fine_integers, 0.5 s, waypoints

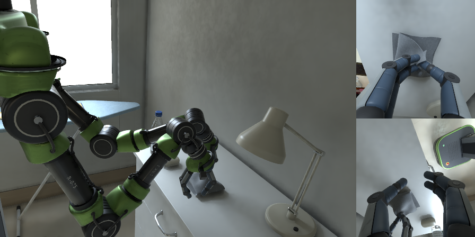R 529 -216 1056, 0 0 -100, -94 33 0, 34, tips 0 -26 146, 12 25 146, -12 25 146. L 661 -62 1016, -1 0 -100, 100 0 -1, 0, tips 0 16 144, 12 0 144, -12 2 145. Camera 90 -843 1633, 45 81 -39, 89 -45 8
52929,-21578,105589,18165,-25586,-30,3419,0,-2625,14565,1152,2504,14644,-1151,2504,14644,66069,-6170,101562,-22108,-22205,146,0,0,1609,14371,1152,35,14409,-1152,203,14522

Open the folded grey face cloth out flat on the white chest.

52916,-21608,105583,18167,-25589,-27,3462,0,-2605,14580,1151,2541,14653,-1152,2541,14653,65865,-7893,118539,-23149,-23047,-2307,0,0,1371,14253,1152,116,14370,-1151,448,14381
